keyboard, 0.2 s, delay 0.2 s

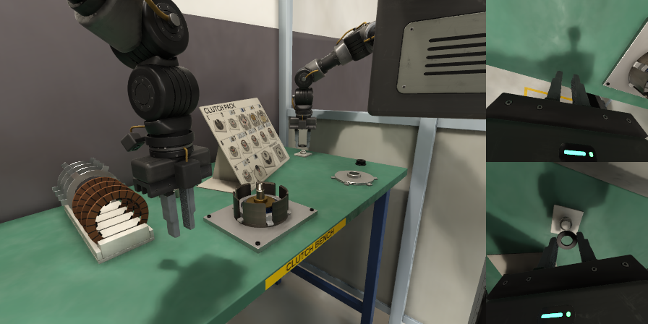R 254 273 1132, -1 100 0, 95 1 -31, 37. L -110 216 376, 0 100 0, 66 0 75, 19. Base. Camera 328, -1 29 96, 100 4 0

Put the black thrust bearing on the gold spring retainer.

R> a17 r11 s44 q6 x36
